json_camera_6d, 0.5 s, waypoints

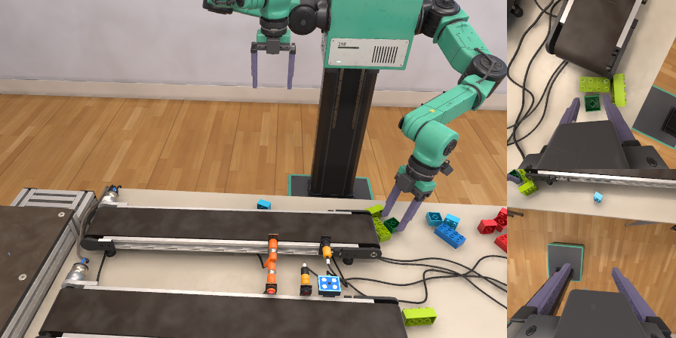R 50 -227 1033, 0 77 63, -100 -4 6, 80. L 349 125 969, -23 82 52, -45 -57 69, 44. Camera 752, 0 -77 -63
{"right": {"position": [0.050, -0.227, 1.033], "rotation": [-0.072, 0.633, -0.771, -0.997, -0.042, 0.059], "gripper": 0.080}, "left": {"position": [0.349, 0.125, 0.969], "rotation": [-0.865, 0.072, -0.497, -0.446, -0.566, 0.693], "gripper": 0.044}}

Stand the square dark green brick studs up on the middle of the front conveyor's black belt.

{"right": {"position": [0.050, -0.227, 1.033], "rotation": [-0.072, 0.632, -0.771, -0.997, -0.043, 0.058], "gripper": 0.080}, "left": {"position": [0.353, 0.130, 0.980], "rotation": [-0.869, 0.068, -0.490, -0.437, -0.569, 0.696], "gripper": 0.044}}
